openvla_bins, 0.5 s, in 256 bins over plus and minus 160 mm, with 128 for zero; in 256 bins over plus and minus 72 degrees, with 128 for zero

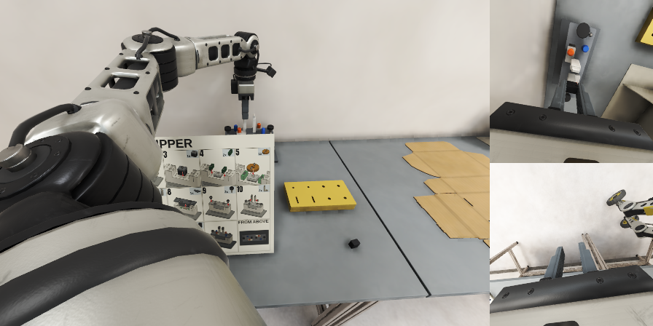R 590 309 60, 0 75 66, -99 10 -12, 28. L 1 -172 680, -1 74 67, 6 67 -74, 20. Base. Head 52 41. Camera 503, 0 -75 -66

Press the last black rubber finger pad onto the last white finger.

128 128 128 128 128 128 65 128 124 125 128 128 128 80 128 128 128 128 128
